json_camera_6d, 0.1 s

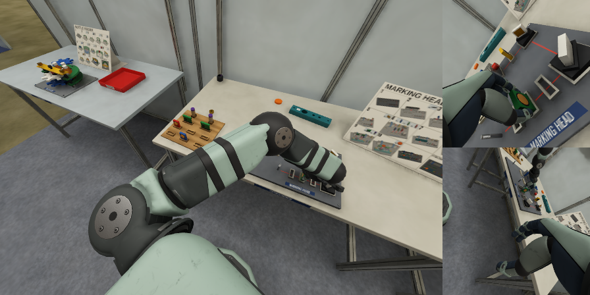R 542 433 255, 0 62 79, -25 -76 60, 51, tips 12 8 104, 20 71 105, 5 71 105, -8 34 56. L 353 115 678, 0 62 79, -43 71 -56, 19, tips 13 -17 104, 13 -61 105, 5 -38 52, -8 -36 47. Base. Head 40 52. Camera 653, 0 -62 -78
{"right": {"position": [0.542, 0.433, 0.255], "rotation": [-0.967, 0.203, -0.154, -0.255, -0.759, 0.599], "gripper": 0.051, "thumb": [0.012, 0.008, 0.104], "index": [0.020, 0.071, 0.105], "middle": [0.005, 0.071, 0.105], "ring": [-0.008, 0.034, 0.056]}, "left": {"position": [0.353, 0.115, 0.678], "rotation": [0.903, 0.340, -0.263, -0.430, 0.709, -0.559], "gripper": 0.019, "thumb": [0.013, -0.017, 0.104], "index": [0.013, -0.061, 0.105], "middle": [0.005, -0.038, 0.052], "ring": [-0.008, -0.036, 0.047]}, "base": [0.000, 0.000, 0.000], "head": [0.700, 0.901]}

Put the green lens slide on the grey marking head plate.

{"right": {"position": [0.542, 0.433, 0.255], "rotation": [-0.967, 0.204, -0.153, -0.255, -0.759, 0.600], "gripper": 0.051, "thumb": [0.012, 0.007, 0.105], "index": [0.020, 0.071, 0.105], "middle": [0.005, 0.071, 0.105], "ring": [-0.008, 0.034, 0.056]}, "left": {"position": [0.353, 0.115, 0.679], "rotation": [0.903, 0.340, -0.263, -0.430, 0.709, -0.559], "gripper": 0.005, "thumb": [0.013, -0.019, 0.104], "index": [0.013, -0.059, 0.105], "middle": [0.005, -0.038, 0.052], "ring": [-0.008, -0.037, 0.047]}, "base": [0.000, 0.000, 0.000], "head": [0.700, 0.901]}
